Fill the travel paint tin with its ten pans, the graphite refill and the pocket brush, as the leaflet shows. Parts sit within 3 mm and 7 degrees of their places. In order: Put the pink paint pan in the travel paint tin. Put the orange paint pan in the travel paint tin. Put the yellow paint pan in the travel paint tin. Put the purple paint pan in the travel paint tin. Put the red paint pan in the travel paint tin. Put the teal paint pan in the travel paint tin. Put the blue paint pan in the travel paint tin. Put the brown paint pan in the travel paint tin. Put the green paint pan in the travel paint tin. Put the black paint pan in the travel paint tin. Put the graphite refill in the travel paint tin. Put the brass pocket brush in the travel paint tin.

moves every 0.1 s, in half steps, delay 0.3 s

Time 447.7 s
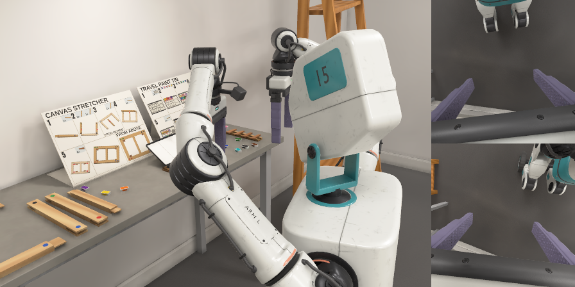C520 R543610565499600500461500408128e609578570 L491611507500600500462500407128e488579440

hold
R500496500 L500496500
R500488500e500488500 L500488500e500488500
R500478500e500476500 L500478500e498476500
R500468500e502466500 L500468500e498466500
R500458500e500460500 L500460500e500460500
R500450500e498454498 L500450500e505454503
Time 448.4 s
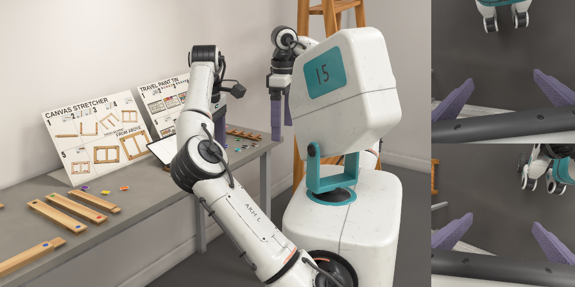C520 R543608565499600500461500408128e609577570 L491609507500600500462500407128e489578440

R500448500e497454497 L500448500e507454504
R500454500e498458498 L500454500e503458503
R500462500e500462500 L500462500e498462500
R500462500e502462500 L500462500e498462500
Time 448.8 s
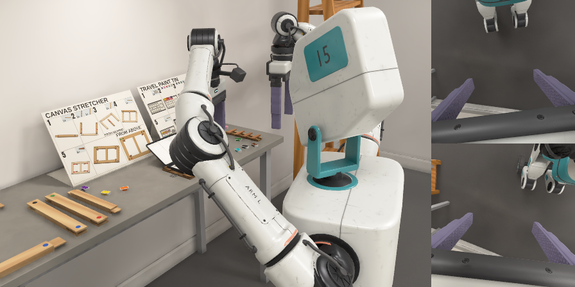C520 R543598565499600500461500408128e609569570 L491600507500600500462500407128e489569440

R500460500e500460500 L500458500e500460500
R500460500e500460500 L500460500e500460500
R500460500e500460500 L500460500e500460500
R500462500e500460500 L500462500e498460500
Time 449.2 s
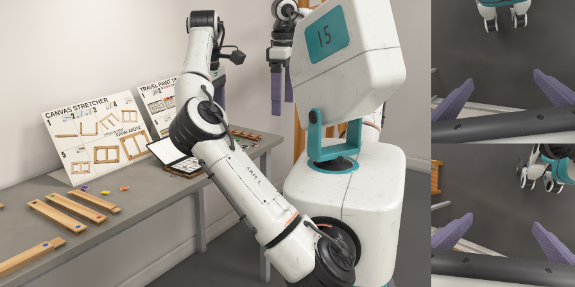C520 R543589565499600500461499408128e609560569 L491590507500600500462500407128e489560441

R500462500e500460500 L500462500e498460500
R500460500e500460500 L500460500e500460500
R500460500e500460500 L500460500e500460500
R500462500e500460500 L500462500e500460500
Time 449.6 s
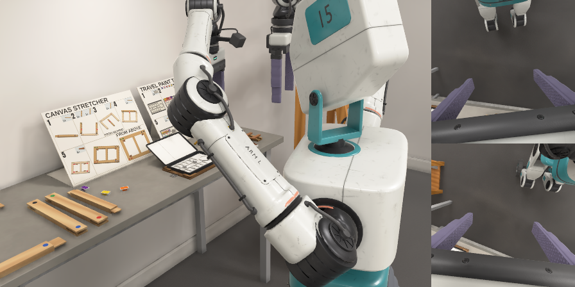C520 R544580565499600500461500408128e609551569 L491582507500600500462500407128e489552441

R500462500e500460500 L500462500e500460500
R500462500e500462502 L500462500e500460500
R500460500e500460502 L500460500e500460500
R500462500e500460500 L500460500e498460500
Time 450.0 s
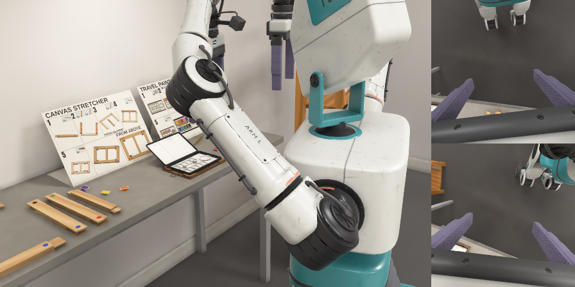C520 R544572565499600500461500408128e609542569 L491573507500600500462500407128e489543441

R500468500e502462502 L500468500e495462497
R500478500e503472505 L500478500e493470496
R500488500 Le496484499
hold
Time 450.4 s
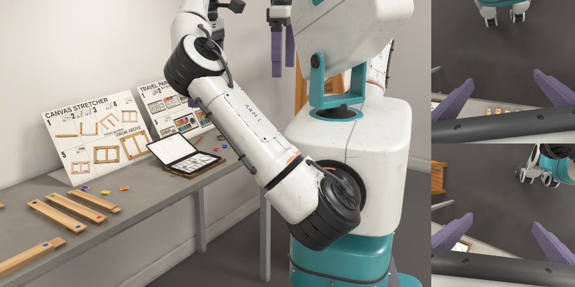C520 R544563565499600500461500408128e609533570 L491564507500600500462500407128e489534440

L500498500
hold
hold
hold
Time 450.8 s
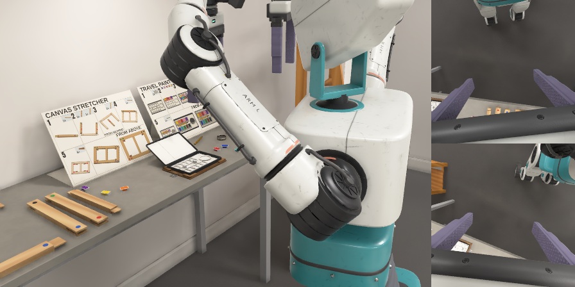C520 R544561565499600500461499408128e609529570 L491563507500600500462500407128e488530440

B500500496
B500500486
B500500473
L502500502 B500500460
B500500450
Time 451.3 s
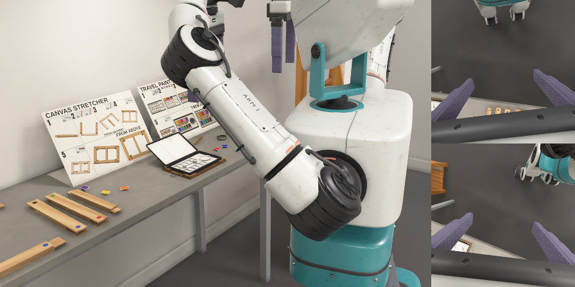C520 R544561565499600500461500408128e610529570 L491562507500600500462500408128e488530440

R502500500 B500500441
R502500500 B500500433
B500500428
R502500500 B500500425
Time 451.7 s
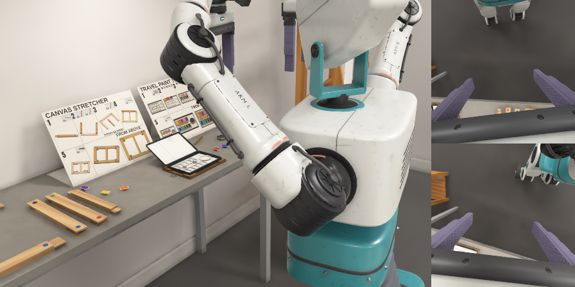C520 R556561568499600500451500413128e622529565 L497562516500600500452500412128e487530450

L502500500 B500500425
B500500427
B500500430
B500500436
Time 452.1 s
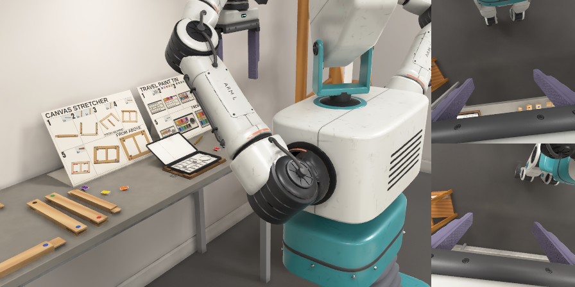C520 R580561568499600500433499426128e644530552 L511563530500600500434500425128e487530468

B500500445
L498498500 B500500455
B500500465
L498500500 B500500477
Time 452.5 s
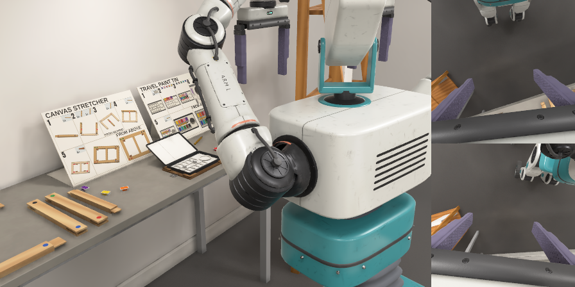C520 R603561564499600501419499441128e662530534 L528563541500600500420500440128e491530486

B500500490
R496500501 L496500499 B505500493
B514500486
B526499473
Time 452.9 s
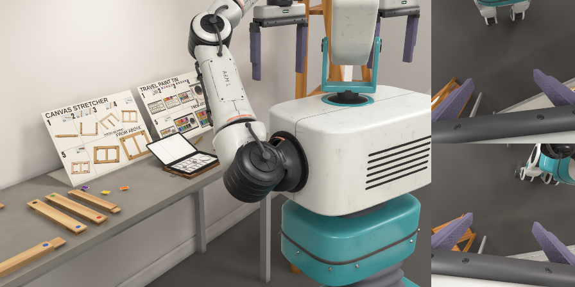C520 R615561560499600501413499451128e670530524 L538562546500600500414500450128e495530494

R501502504 L501502506 B536499461
L503502507 B545498450
R502500502 B553497442
B559496435
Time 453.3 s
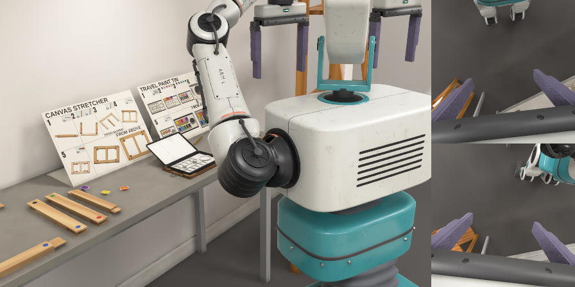C520 R616561562499600501411500455128e669529524 L538562551500600500411500454128e493530503

R502500502 B563496430
B565496428
L502500498 B566496427
B565496428
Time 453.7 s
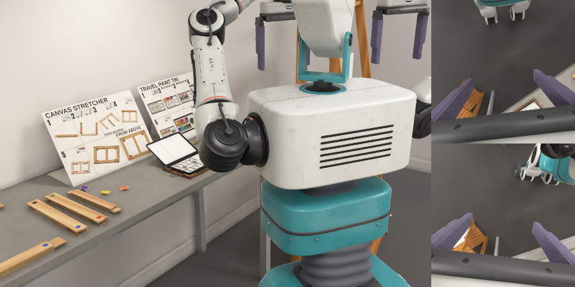C520 R624561573499600501404500471128e670530527 L545562576500600500405500469128e493530536

B561496432
B556496438
B550497445
R500500498 B542498454
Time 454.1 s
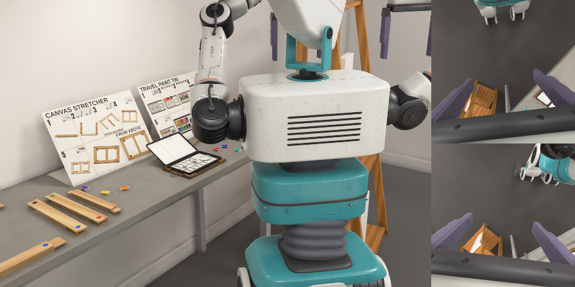C520 R636561585499600501400499493128e671530529 L560562606500600500400500491128e500530578

B532499464
B521499476
B511500488
R498498498 L497498497 B504500499
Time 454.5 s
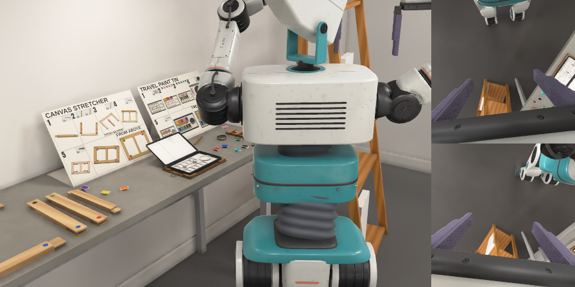C520 R648561593499600501400499510128e672530532 L577563626500600500400500508128e512530608

B503500509
B507500518
B513501527
R499502504 B517501535
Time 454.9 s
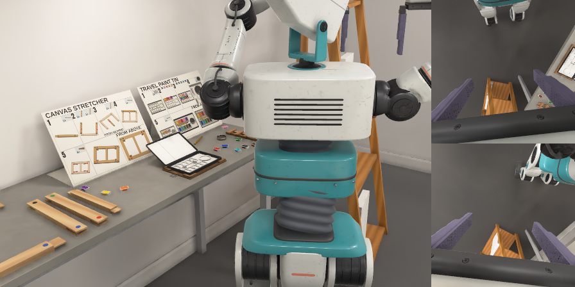C520 R651561595499600501401499514128e673530533 L581562631500600500401500513128e516530616

L497502503 B521501543
R498500502 B524501550
B527501557
B529501563
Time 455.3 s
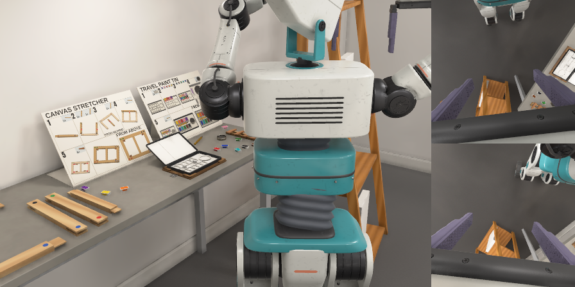C520 R647561607500600501400499506128e673529547 L575562637500600500400500505128e511530618

B531502568
B534503573
B536503576
R498500502 L498500502 B536503579
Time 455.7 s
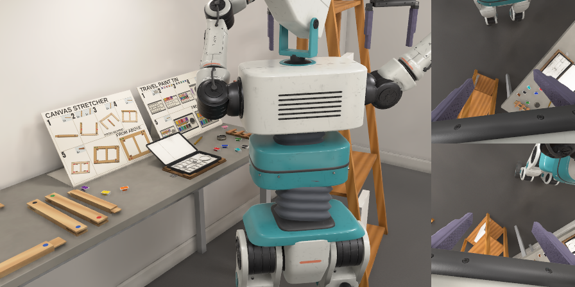C520 R635561633499600501401499489128e671529578 L558562651500600500401500488128e499530621

B537503580
B537502581
B537502581
B536503580
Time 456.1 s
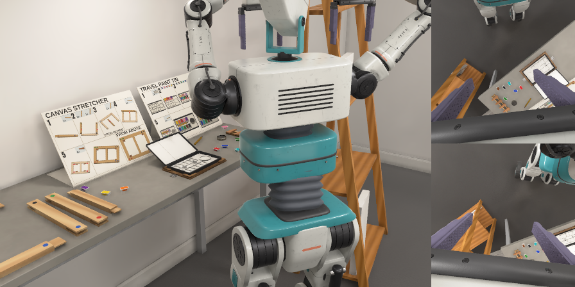C520 R612561665499600501406500467128e659529619 L533563664500600500406500466128e482530621

B536503577
B534502574
B532502570
B530502564
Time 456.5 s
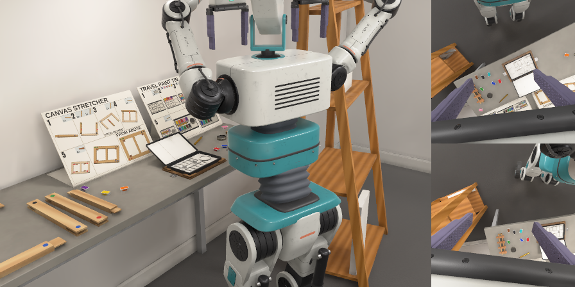C520 R580561691499600500417499445128e637529659 L504562671500600500417500444128e465530617

B527502558
B524501552
B521501545
B517500538
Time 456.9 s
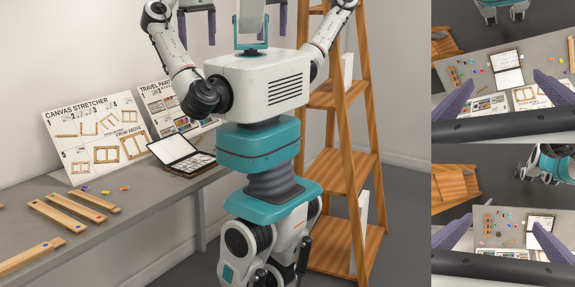C520 R548561707499600500430500428128e610529688 L478562672500600500431500427128e451530610

B513500529
B509500520
R504500499 B506500512
L504500501
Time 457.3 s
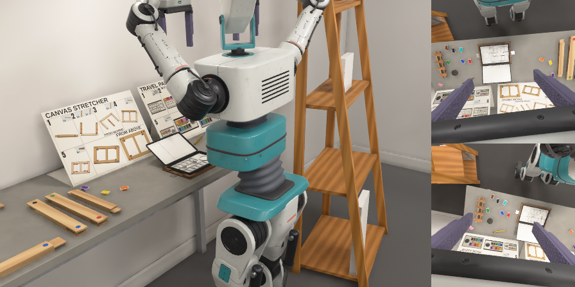C520 R524561714499600500441500419128e590529704 L460562669500600500442500418128e443530604

hold
hold
hold
L498500500
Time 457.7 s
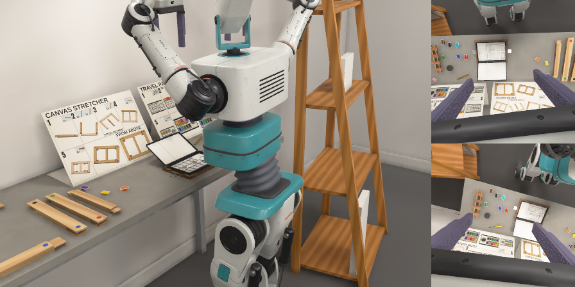C520 R518561715499600500445500417128e583529708 L455563667500600500446500416128e440530602

hold
hold
hold
R499502504500502500500
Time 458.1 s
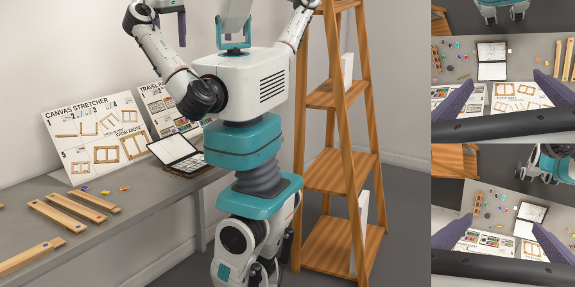C520 R518561715499600500445500417128e584529708 L456562667500600500446500416128e441530602

R500508518499510504500
R501516541498522508500
R504528564498536510500
R506542585497548512500e517548534
R508558602495558511500e518564541
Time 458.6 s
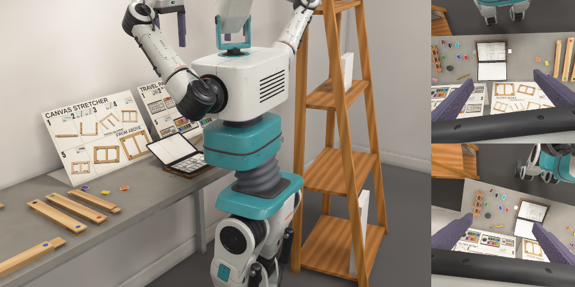C520 R518562717498600500442499419128e584530708 L456562667500600500446500416128e441530602

R510578615494566511500e517574543
R513600620494570509500e515586544
R515620618493574505500e511596543
R513640609492574500500e501600541
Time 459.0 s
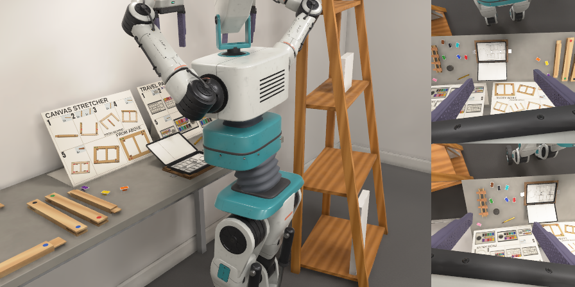C520 R519571734489599499418491443128e588541715 L456562667500600500446500416128e441530602

R509656598491572496500e494606538
R505664581493566492500e487604532
R497666561496560489500e480600526
R491658543497552487500e475598521
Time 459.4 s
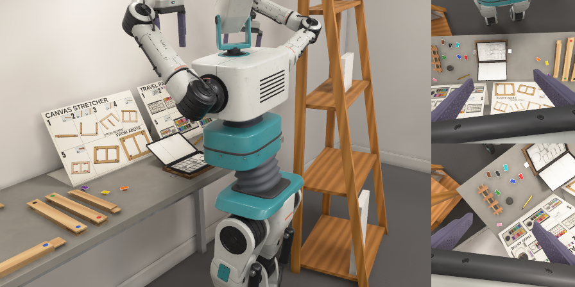C520 R522596759485599499401485495128e590561725 L456562667500600500446500416128e441530602

R485646530499544487500
R480624518502536490500
R482604506502528490500
R484578500504520493500
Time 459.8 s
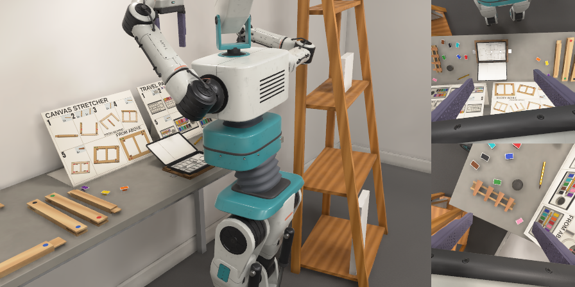C520 R522632773492600499409493540128e585583731 L456562667500600500446500416128e441530602

R486552499503512495500
R494528501503506497500
R498510502
hold
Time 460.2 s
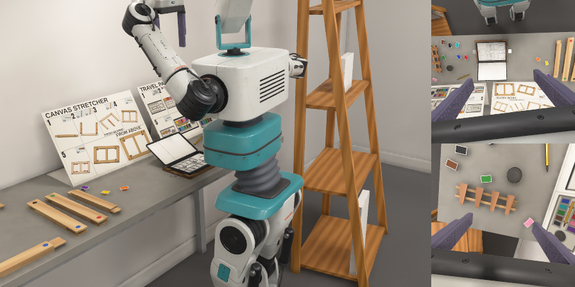C520 R517655775499600500419499559128e579597732 L456562667500600500446500416128e441530602

hold
hold
R490502516500512500460
R479508532500522500460
